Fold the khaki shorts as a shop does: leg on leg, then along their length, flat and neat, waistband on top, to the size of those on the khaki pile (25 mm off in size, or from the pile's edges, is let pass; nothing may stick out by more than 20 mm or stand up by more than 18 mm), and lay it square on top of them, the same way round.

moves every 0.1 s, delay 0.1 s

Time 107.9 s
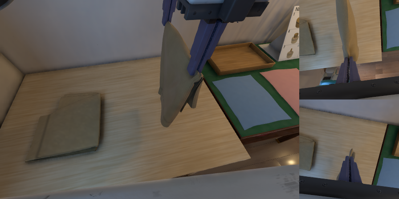C555 R514554369493600507597505524002e556500301 L526553308496600499598504520004e458499287 E494554

hold
hold
B500500503
B500500514
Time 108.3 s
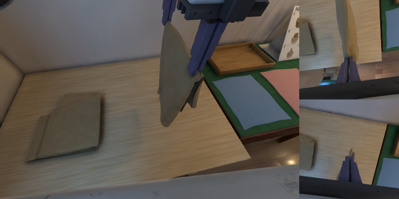C555 R514553369493600507597505524002e556500301 L526553308496600499598504520004e458499287 E494554

B500500531
R498500500 L498499500 B500500548
R497500500 L498499500499499500500 B500500558
L498499500 B500500561
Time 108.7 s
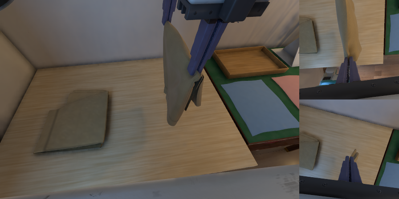C555 R514553369493600507597505524002e555500301 L526553308496600499598504520004e458499287 E494554

B500500557
R500499500 B500500547
R500499500501500501500 B500500532
L502500499 B500500514
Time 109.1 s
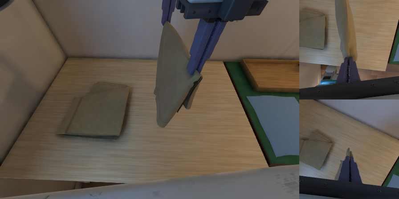C555 R513553369494600507597505524002e555500301 L526553308496600499598504520004e458500287 E494554

R503499500
B500500500
L500499500 B500500503
R499500500 L499499500500500500500 B500500506
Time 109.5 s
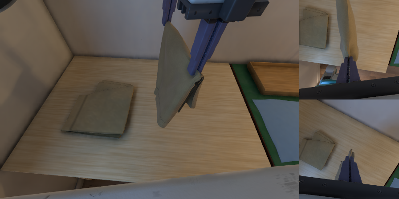C555 R514553369493599507597506524002e556499301 L526553308496600499598505520004e458500287 E494554

B500500507
B500500508
B500500509
B500500511
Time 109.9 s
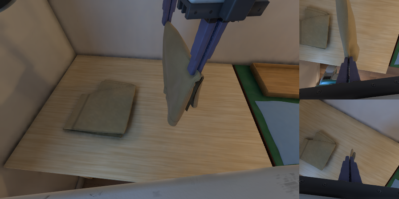C555 R514553369493599507597505524002e557500301 L526553308496600499598505520004e458500287 E494554

B500500512
B500500513
B500500513
B500500514
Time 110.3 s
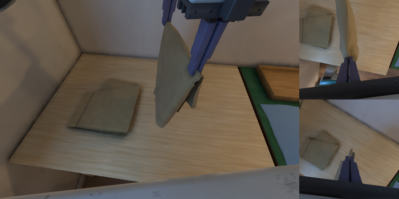C555 R514554369493599507597505524002e557500301 L526553308496600499598505520004e458500287 E494554

B500500515
B500500516
B500500517
B500500517
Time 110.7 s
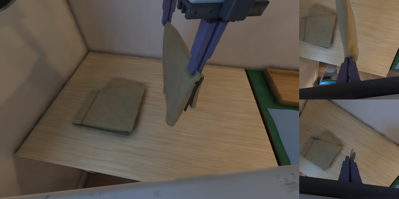C555 R514554369493599507597505524002e557500301 L526553308496600499598505520004e458500287 E494554

B500500517
B500500517
B500500518
B500500518
